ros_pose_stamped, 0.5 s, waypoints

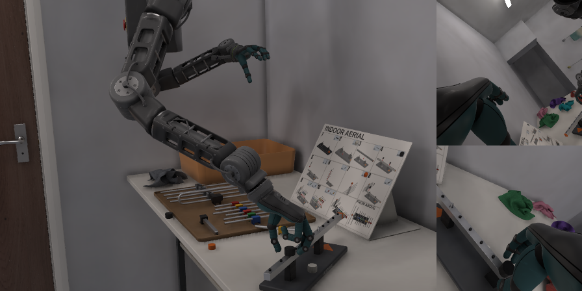R 253 -666 95, 0 -1 -100, 92 -40 1, 35, tips 15 21 124, 24 72 125, 6 72 125, -10 40 66. L 359 121 459, 24 -66 -71, -24 67 -70, 96, tips 15 12 123, 21 -106 124, 4 -106 125, -13 -107 122. Base. Camera -70 -1809 579, 14 97 -20, 99 -15 -4
right_pose: {position: {x: 0.2529, y: -0.6663, z: 0.0954}, orientation: {x: 0.835, y: 0.550, z: -0.002, w: 0.005}}
right_gripper: {position: 0.0354}
right_thumb: {thumb_x: 0.0153, thumb_y: 0.0215, thumb_z: 0.1244}
right_index: {index_x: 0.0242, index_y: 0.0716, index_z: 0.1253}
right_middle: {middle_x: 0.0059, middle_y: 0.0723, middle_z: 0.1254}
right_ring: {ring_x: -0.0101, ring_y: 0.0402, ring_z: 0.0656}
left_pose: {position: {x: 0.3588, y: 0.1213, z: 0.4591}, orientation: {x: -0.162, y: 0.910, z: -0.375, w: 0.068}}
left_gripper: {position: 0.0960}
left_thumb: {thumb_x: 0.0151, thumb_y: 0.0120, thumb_z: 0.1231}
left_index: {index_x: 0.0211, index_y: -0.1057, index_z: 0.1242}
left_middle: {middle_x: 0.0040, middle_y: -0.1062, middle_z: 0.1253}
left_ring: {ring_x: -0.0125, ring_y: -0.1069, ring_z: 0.1215}
base: {forward: 0.0000, left: 0.0000, turn_left: 0.000}

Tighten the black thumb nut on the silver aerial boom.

right_pose: {position: {x: 0.2529, y: -0.6670, z: 0.0954}, orientation: {x: 0.842, y: 0.539, z: -0.001, w: 0.004}}
right_gripper: {position: 0.0260}
right_thumb: {thumb_x: 0.0153, thumb_y: 0.0265, thumb_z: 0.1243}
right_index: {index_x: 0.0242, index_y: 0.0666, index_z: 0.1253}
right_middle: {middle_x: 0.0059, middle_y: 0.0673, middle_z: 0.1254}
right_ring: {ring_x: -0.0101, ring_y: 0.0398, ring_z: 0.0658}
left_pose: {position: {x: 0.3588, y: 0.1215, z: 0.4590}, orientation: {x: -0.162, y: 0.911, z: -0.374, w: 0.068}}
